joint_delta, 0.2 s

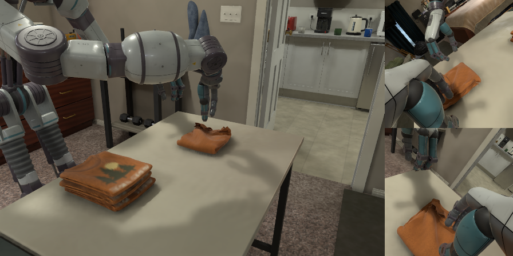R joints 78 10 -70 62 91 -72 -59, 741 142 143, -1 -4 -100, -21 98 -3, 37, tips 22 29 153, 30 87 154, 6 87 155. L joints 7 38 -5 133 28 -70 18, 523 254 145, 14 -5 -99, -96 22 -15, 37, tips 22 -29 153, 30 -87 155, 6 -86 155. Torso joints 539. Base. Camera 1139 -802 515, -40 83 -39, 90 44 1

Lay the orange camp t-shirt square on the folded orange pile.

R496494511465520488443500t500500500i500499500m500500500 L529434467501384431560499t499500500i500500500m500500500 B500500500
